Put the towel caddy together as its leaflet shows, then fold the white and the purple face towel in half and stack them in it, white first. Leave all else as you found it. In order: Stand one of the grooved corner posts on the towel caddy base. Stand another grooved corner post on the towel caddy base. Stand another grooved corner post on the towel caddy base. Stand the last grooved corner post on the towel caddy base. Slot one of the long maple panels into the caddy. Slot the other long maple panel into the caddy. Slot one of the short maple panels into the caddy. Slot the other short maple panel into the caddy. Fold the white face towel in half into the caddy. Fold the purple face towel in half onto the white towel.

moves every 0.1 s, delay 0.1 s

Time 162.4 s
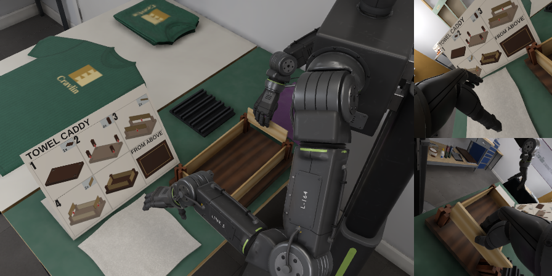C548 R550745488503600503446504416003t513531604i518547605m504545606r489542602l477542592e623675537 L474739401500600500589500454080t513511603i517412605m504410605r489410602l477412586e544682335

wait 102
R501509500
R501519500
R501526499501500501500
R501528499
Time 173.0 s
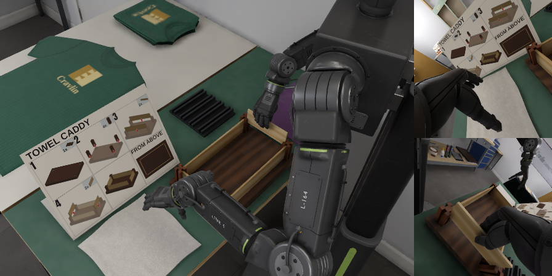C548 R550748488503600503446504416003t513531604i518547605m504545606r489542602l477542592e622676536 L474739401500600500589500454080t513511603i517412605m504411605r489410602l477412586e544682335

R502526499
R502522499t499504499i500498499
R501514500t500501500i500499500m500499500
Rt500499500i500501500m500501500r500501500l500501500
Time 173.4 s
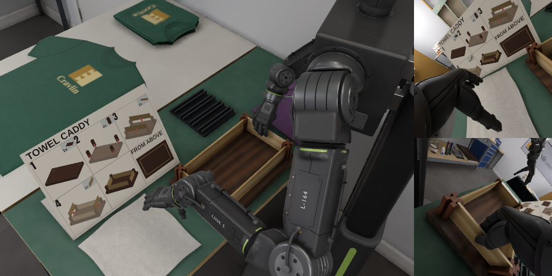C548 R551757488502600503446504416003t513531604i518547605m504545606r489542602l477542592e621679533 L474739401500600500589500454080t513511603i517412605m504410605r489410602l477412586e544682335

Rt500499500m500502500r500502500l500502500
Rt500498500i500502500m500503500r500503500l500503500
Rt500498500i500503500m500503500r500503500l500503500
Rt500495500i500505500m500506500r500506500l500505500
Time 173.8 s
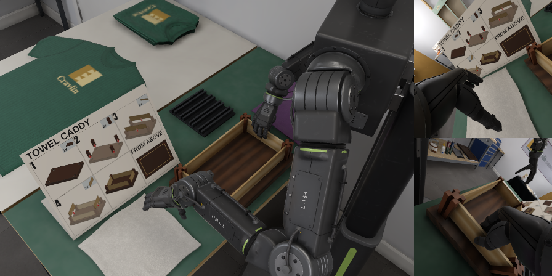C548 R550759488502600504446504416006t513529605i518548605m504546606r489543602l477543592e621680532 L474739401500600500589500454080t513511603i517412605m504410605r489410602l477412586e544682335

Rt500497500m500506500r500508500l499510500
Rr500508500l500510500
hold
R501498499
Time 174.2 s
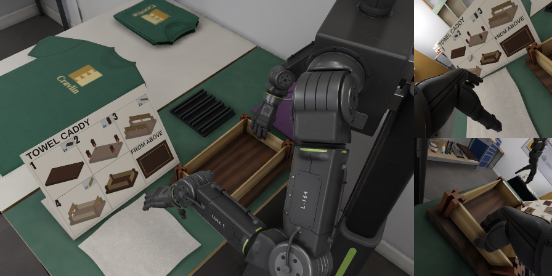C548 R551759488502600504446504416015t513525605i518553605m504552606r489551602l477552592e621680532 L474739401500600500589500454080t513511603i517412605m504410605r489410602l477412586e544682335

R501491499
R501482500
R501471500
R501464500
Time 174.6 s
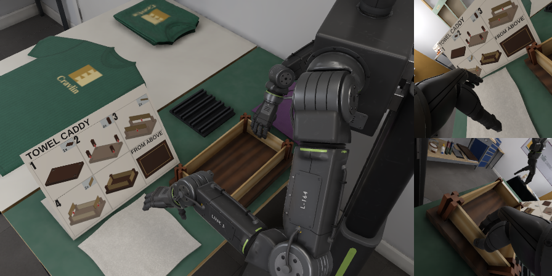C548 R551756488502600504446504416016t513525605i518553605m504553606r489553602l477555592e621679533 L474739401500600500589500454080t513511603i517412605m504410605r489410602l477412586e544682335

R501465500
R501472500
R501484500
hold
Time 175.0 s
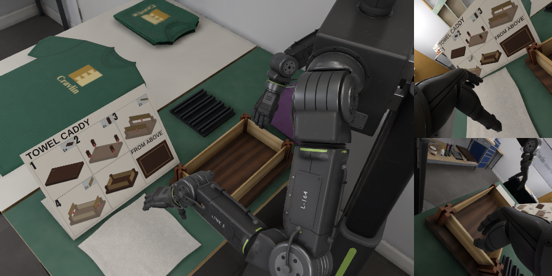C548 R551745488502600504446504416016t513525605i518553605m504553606r489553602l477555592e623674537 L474739401500600500589500454080t513511603i517412605m504410605r489410602l477412586e544682335

hold
hold
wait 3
B500501500
B500506498
